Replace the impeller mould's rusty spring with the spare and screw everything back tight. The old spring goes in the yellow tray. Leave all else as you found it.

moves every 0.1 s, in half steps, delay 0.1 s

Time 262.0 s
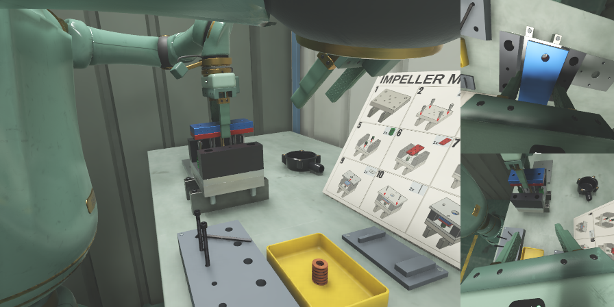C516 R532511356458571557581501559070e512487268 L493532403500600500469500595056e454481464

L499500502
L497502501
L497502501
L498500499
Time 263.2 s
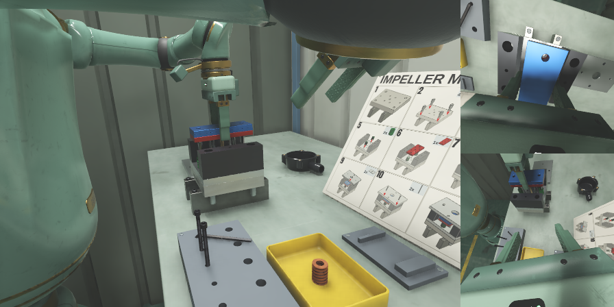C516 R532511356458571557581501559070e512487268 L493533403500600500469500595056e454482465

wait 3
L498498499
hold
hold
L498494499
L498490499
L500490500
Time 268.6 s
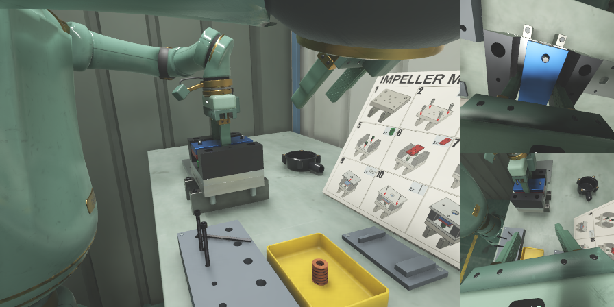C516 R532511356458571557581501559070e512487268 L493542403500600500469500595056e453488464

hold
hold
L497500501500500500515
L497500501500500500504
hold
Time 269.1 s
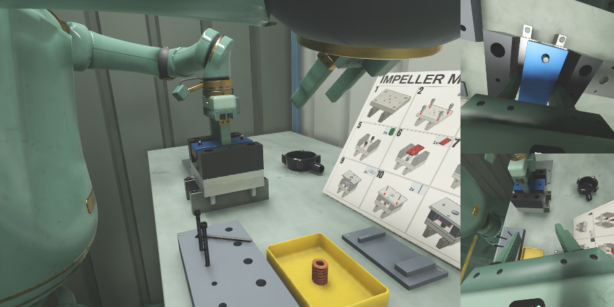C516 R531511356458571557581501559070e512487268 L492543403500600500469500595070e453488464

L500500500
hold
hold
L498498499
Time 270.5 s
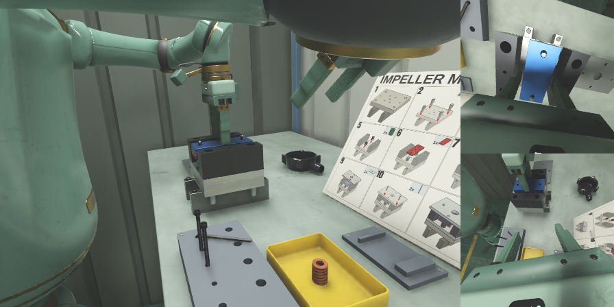C516 R531511356458571557581501559070e512487268 L492533403500600500469500595060e454481465

L489466522500492500500
L484470531500482500500
L481484538500478500500
L479496539499476502505
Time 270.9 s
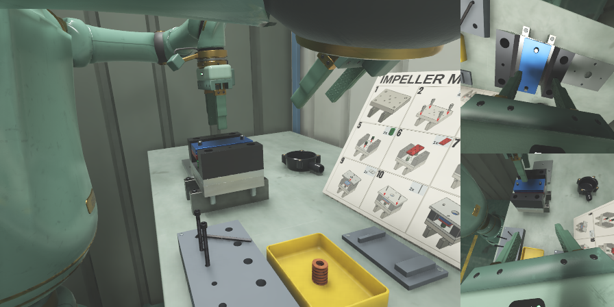C516 R531511356458571557581501559070e512487268 L490527408501600500462500593060e451477468

L477500545499472502500
L474500548500470500500
L471502552500470500500
L468504553502470501500
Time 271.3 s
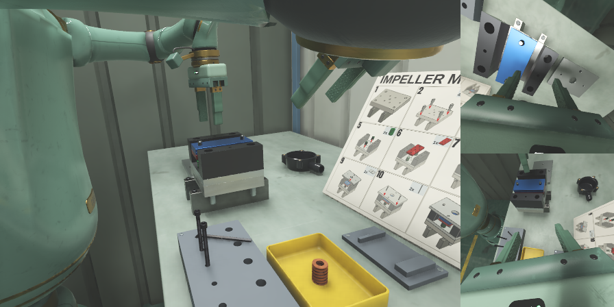C516 R532511356458571557581501559070e512487268 L486527417500600500444501583065e441475475

L466506554502468501500
L468506555500466500500
L471508552500464500500
L472512550500464500504
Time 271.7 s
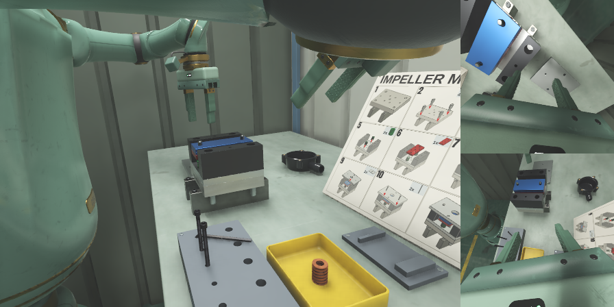C516 R531511356458571557581501559070e512487268 L479528429501600500425501567065e427475481

L473516550499464502500
L475522553501466503500
L477528552502466501497
L478532550500464500500
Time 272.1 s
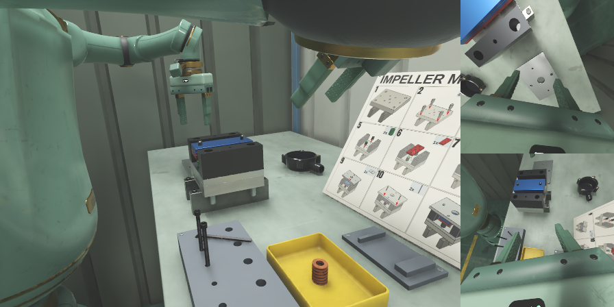C516 R531511356458571557581500559070e512487268 L473533442500600500409500541068e412477485

L480534544500464500500
L481538540502464501500
L485538533502466501500
L490538526500468500500
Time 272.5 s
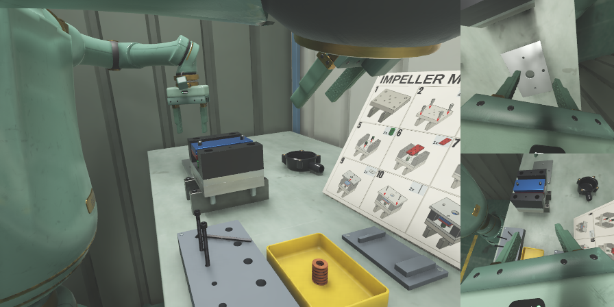C516 R531511356458571557581500559070e512487268 L469540451500600500402500518066e405478485

L492538518500468500500
L493536515501470498500
L494536513501472498500
L494538511500472500500
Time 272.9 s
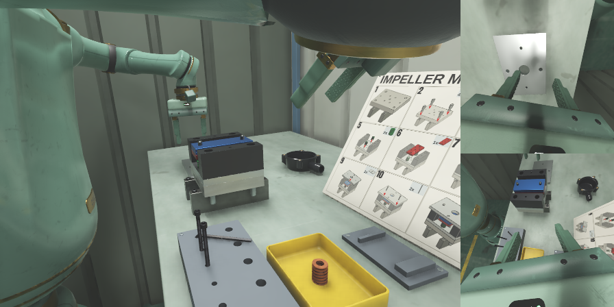C516 R531511356458571557581501559070e512487268 L467549456500600500400500491066e402481485

L495538509500474500500
L496536505500478500500
L497530503500484500500
L497526501501490498500
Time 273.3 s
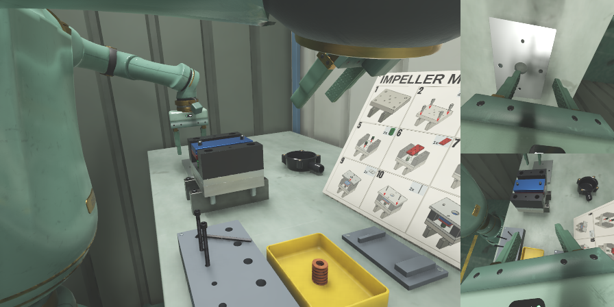C516 R531511356458571557581500559070e512487268 L466558458500600500404499472066e402483485

L498522499501494498500
L500516500
L500508500
L498502499
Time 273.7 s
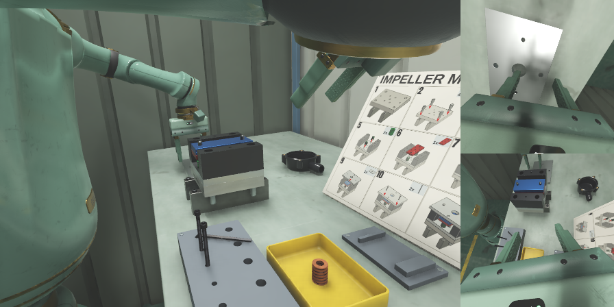C516 R531511356458571557581500559070e512487268 L466562458500600500405500469066e402484485

L498500499
hold
hold
L500504500
L500510500
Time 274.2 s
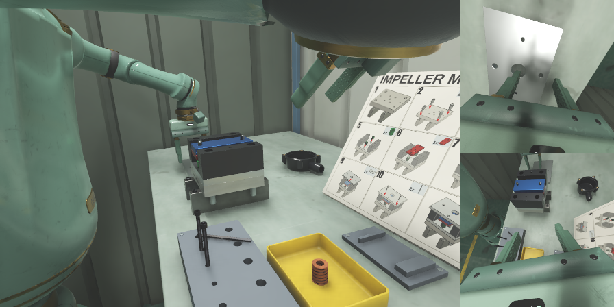C516 R531511356458571557581501559070e512487268 L466562458500600500405500469066e402484485

L498516499
L498518499
L500520500
L500520500
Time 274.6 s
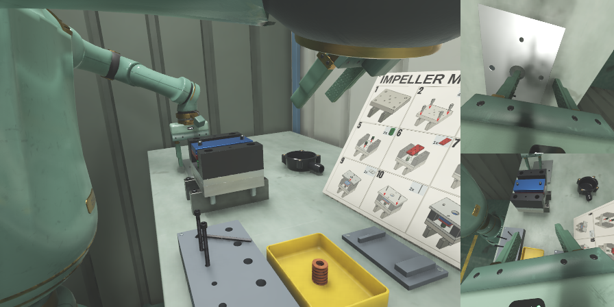C516 R531511356458571557581501559070e512487268 L466566458500600500405500469066e403485485

L499518502
L498514499
L499508497
hold
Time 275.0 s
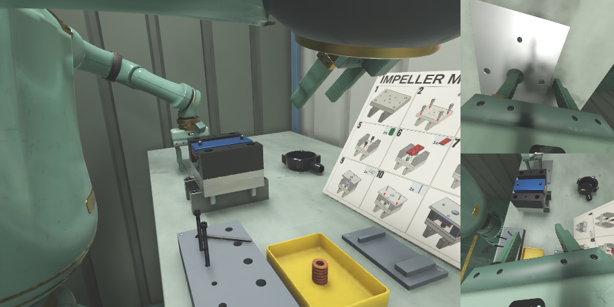C516 R531511356458571557581500559070e512487268 L466570458500600500405500469066e404487484

hold
hold
L501498503500500500494
L503498503500500500460
L502498501500500500460
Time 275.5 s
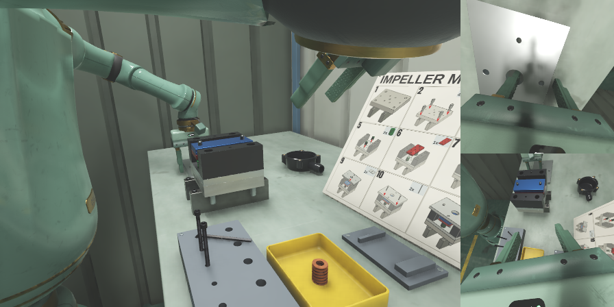C516 R531511356458571557581500559070e512487268 L466570458500600500405500469061e404487484

L502500501500500500490
L500500500500500500490
L500500500500500500490
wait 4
L500498500
L500496500
L502492501
L502490501
L500486500
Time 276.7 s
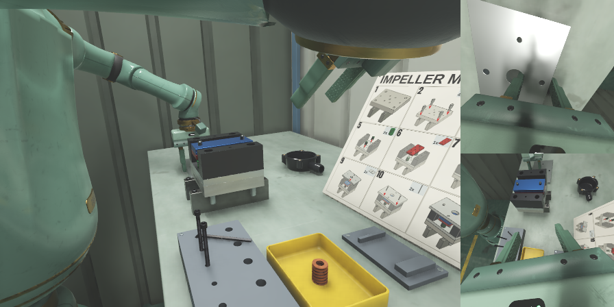C516 R531511356458571557581501559070e512487268 L466570458500600500405500469050e405487484

L500482500
L501478498
L501480498
L501476498
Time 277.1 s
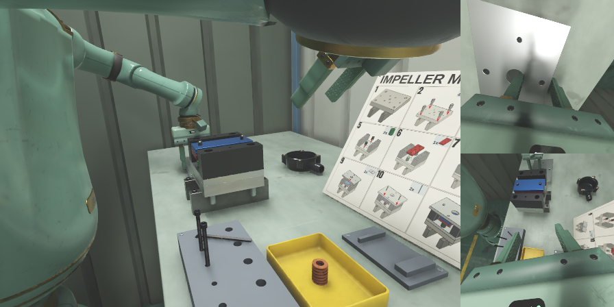C516 R531511356458571557581501559070e512487268 L466568458499600499405499469050e404486485

L501478498
hold
hold
hold
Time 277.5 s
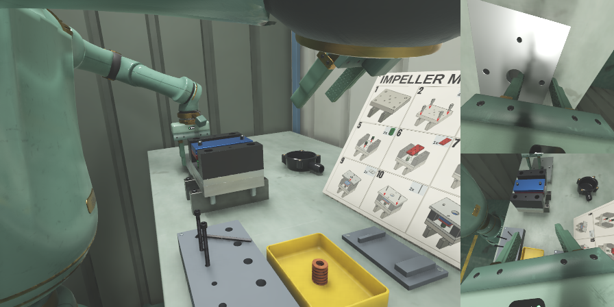C516 R532511356458571557581501559070e512487268 L466565458499600499405499469050e404485485

L498488499501500496500
L498480499
L500472500
L501470498
L501468498
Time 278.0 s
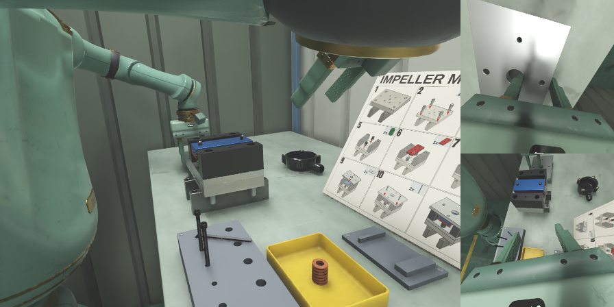C516 R531511356458571557581501559070e512487268 L466563458500600500405499469050e403484485

L501464498
L501458498
L501456496
L501454496501500496500
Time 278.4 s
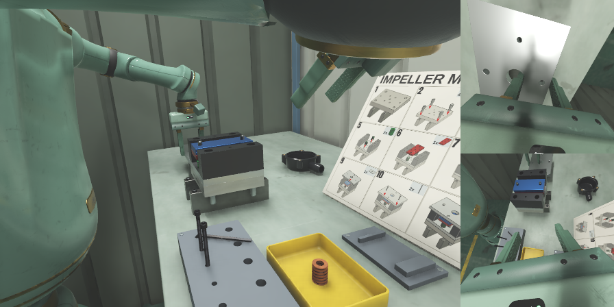C516 R531511356458571557581501559070e512487268 L466556458500600500405499469050e402482485

L501452496
L502448494
L502444492
L504442489
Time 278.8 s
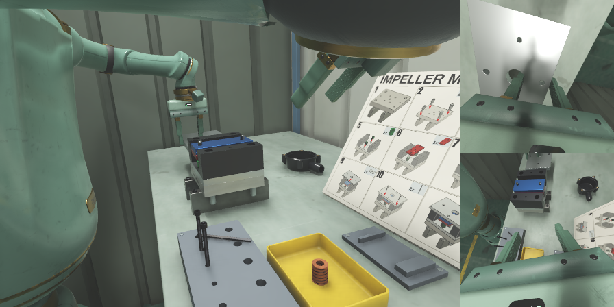C516 R531511357458571557581501559070e512487268 L467546457500600500405500469050e400480485

L505438485
L506440481
L507446479
L507456473e521484498
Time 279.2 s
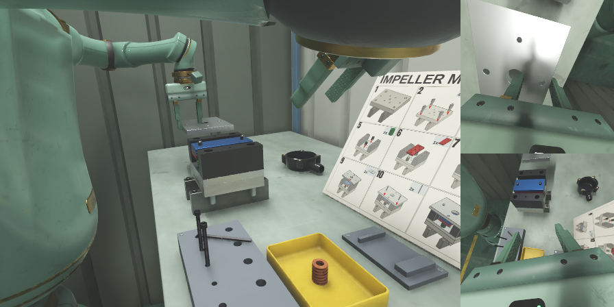C516 R531511356458571557581501559070e512487268 L467535454500600500405500469050e402477485

L508466467
L512474457
L516478450
L518482443
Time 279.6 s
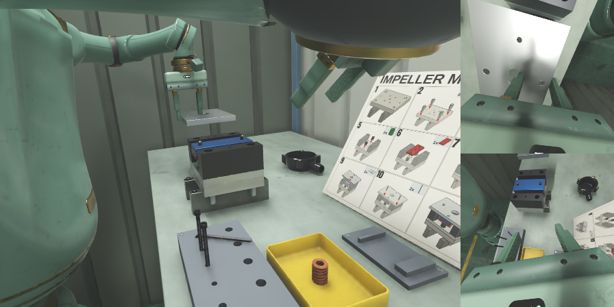C516 R531511356458571557581501559070e512487268 L470528446500600500405500469050e410475485

L520484439
L518486438
L515488440501500496500
L514490442
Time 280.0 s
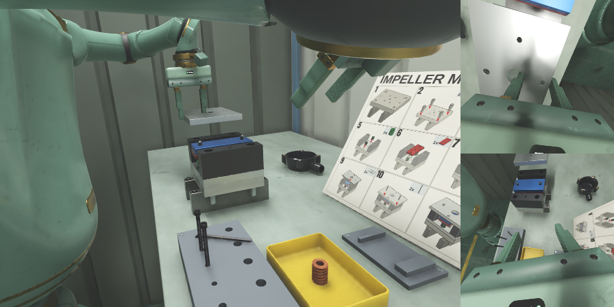C516 R532511356458571557581501559070e512487268 L474526435500600500405500469050e420473483

L514492444
L513494445
L513494445
L514494450
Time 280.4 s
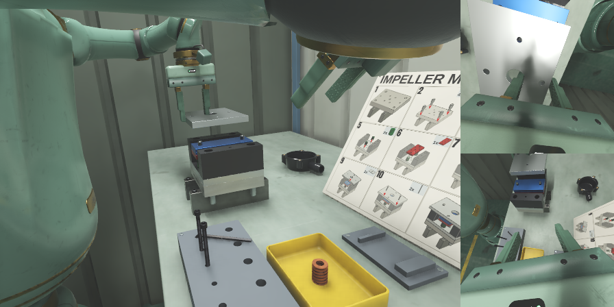C516 R532511356458571557581501559070e512487268 L477525422500600501405501469050e432472479

L513494452
L512494456
L512496457
L510498463
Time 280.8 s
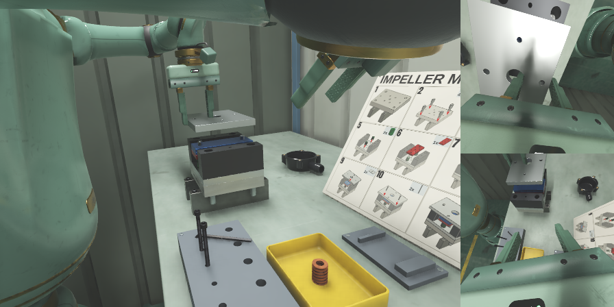C516 R532511356458571557581501559070e512487268 L480526412500600500405500469050e443471474

L507498466
L505498472
L505502478
L504508482
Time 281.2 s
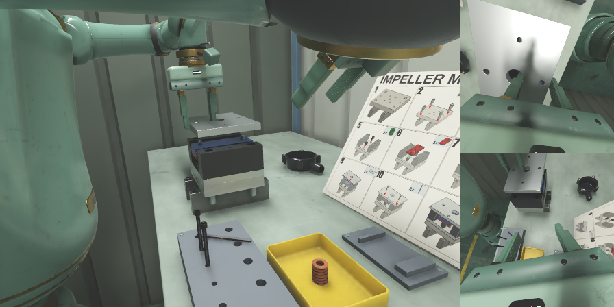C516 R532511356458571557581501559070e512487268 L482527404500600500405501469050e449471469

L503512484
L502512488
L501510490
hold
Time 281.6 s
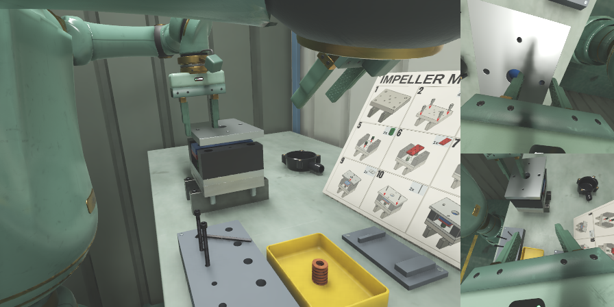C516 R532511356458571557581501559070e512487268 L483531401500600500405501469050e452473467

hold
hold
hold
L500494500501500496500
hold
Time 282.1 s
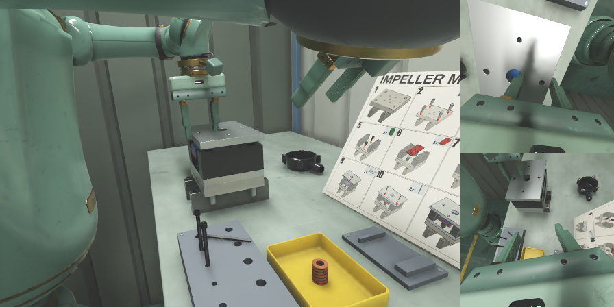C516 R532511356458571557581501559070e512487268 L483532400501600500405501469050e453474466

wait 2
L500494500
L503496499
L503498499
L501498498
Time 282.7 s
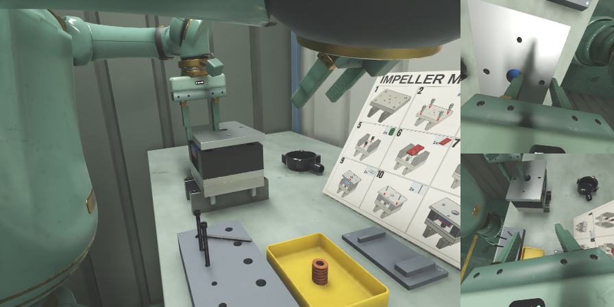C516 R532511356458571557581501559070e512487268 L483532400501600500405501469050e453474466

L499498497
L499498497501502496500
L498498499
L500498500501500498500
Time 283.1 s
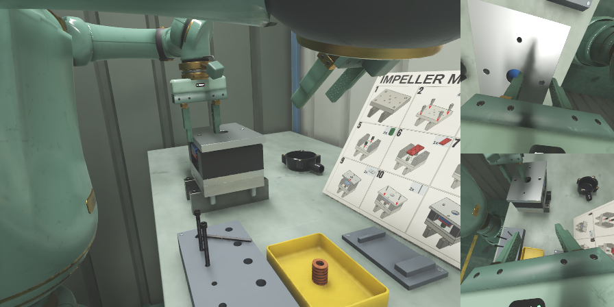C516 R532511356458571557581501559070e512487268 L483533400501600500405501469050e453475466

hold
L500496500
hold
hold
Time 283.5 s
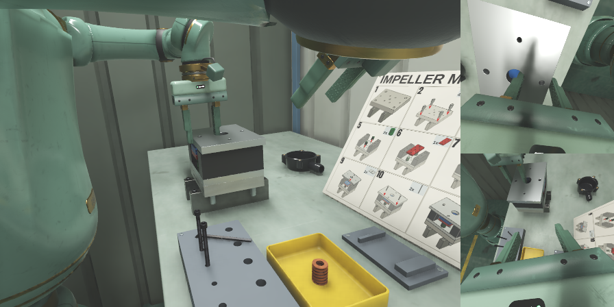C516 R532511356458571557581501559070e512487268 L483534400501600500405501469050e453476466

hold
L500496500
L498498499
L498498499
L498498499
L500498500
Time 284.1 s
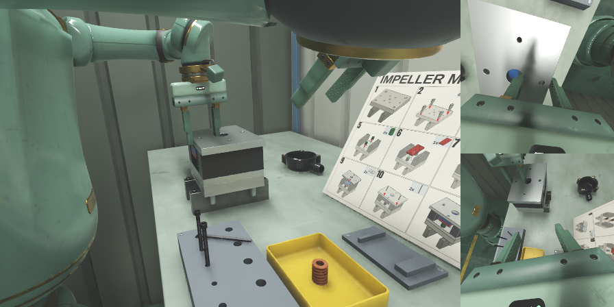C516 R532511356458571557581501559070e512487268 L483535400501600500405501469050e453476466

hold
hold
hold
hold
L500504500500500500516
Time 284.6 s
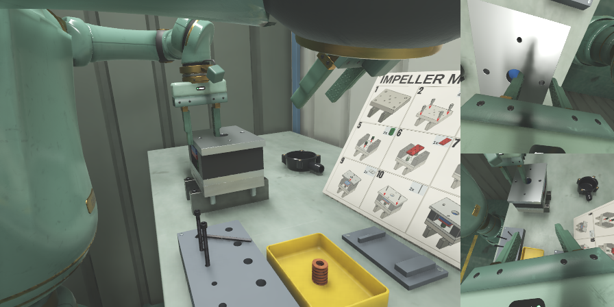C516 R531511356458571557581501559070e512487268 L483535400500600500405500469050e453476466

hold
hold
hold
hold
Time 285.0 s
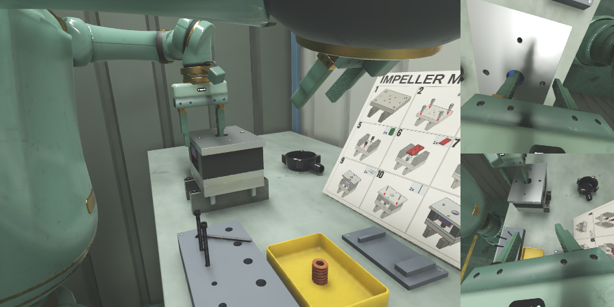C516 R532511356458571557581501559070e512487268 L484535400500600500405500469066e453477466

hold
hold
L498490499
L498480499
L498476499
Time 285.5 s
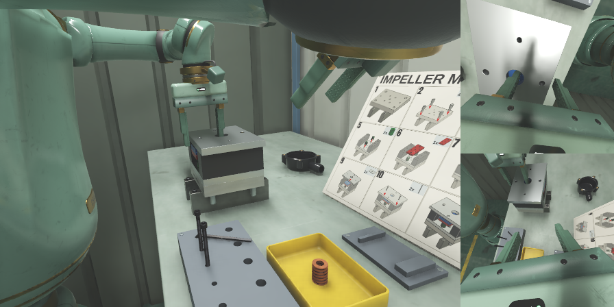C516 R531511356458571557581501559070e512487268 L483535400500600500405500469066e453476466

L500474500
L501474498
L500474494
L500474481
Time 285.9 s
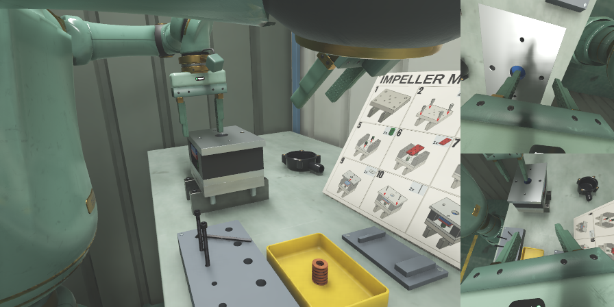C516 R531511356458571557581501559070e512487268 L483529400500600500405500469066e453472466

L502476467500498500495
L505484459500494500500
L503492457500488500489
L501498456500480500500
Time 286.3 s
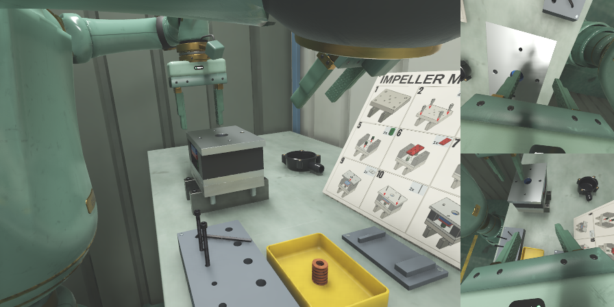C516 R531511356458571557581501559070e512487268 L484525394500600500405501467066e458467461

L500500454500476500484
L501500450500474500500
L503502446498472499494
L503502446498470499500
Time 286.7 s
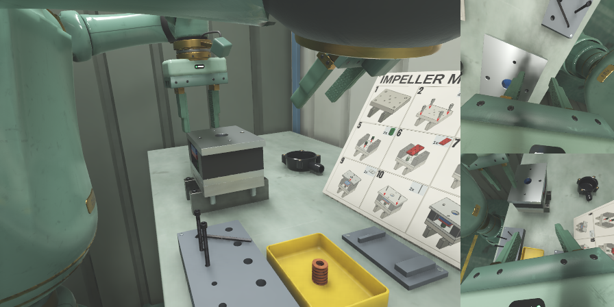C516 R531511356458571557581501559070e512487269 L485525382500600501414500449044e466463450

L500502448500468500495
L500502448500466500500
L503502444498466499494e522492450
L501504446498466499500
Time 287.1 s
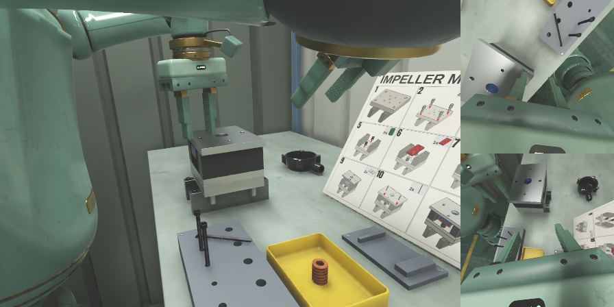C516 R531511356458571557581501559070e512487269 L485525372500600501427501432039e470460441

L498504447498466499494
L501506446500464500500
L501508444500464500495
L501512446498466499500
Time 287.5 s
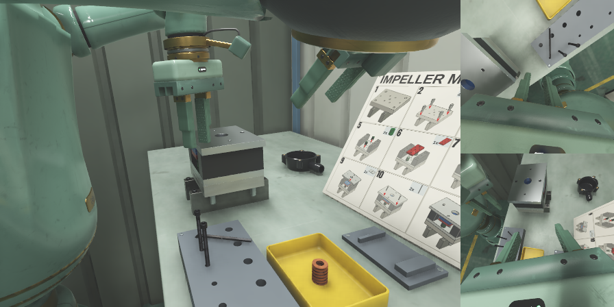C516 R531511356458571557581501559070e512486269 L486527360500600501448500415027e474457429

L500514448499468497500
L498516453501468498500
L498518460500470500500
L498518468498472499500
